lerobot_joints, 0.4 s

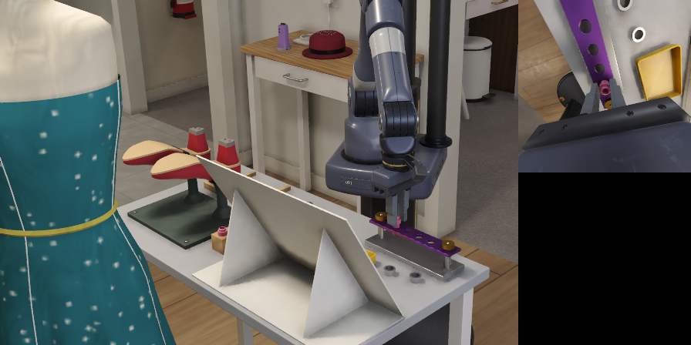R joints -20 39 84 0 57 141, 500 165 881, 0 0 -100, 86 -50 0, 21. Torso joints 455. Camera 2017 480 1663, -85 -35 -40, -36 93 -6
{"j1.pos": -20.4, "j2.pos": 38.7, "j3.pos": 84.4, "j4.pos": 0.2, "j5.pos": 57.1, "j6.pos": 140.5, "grip.pos": 19, "t1.pos": 455.0}

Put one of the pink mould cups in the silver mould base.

{"j1.pos": -20.5, "j2.pos": 39.6, "j3.pos": 85.0, "j4.pos": 0.1, "j5.pos": 55.6, "j6.pos": 140.6, "grip.pos": 34, "t1.pos": 454.8}
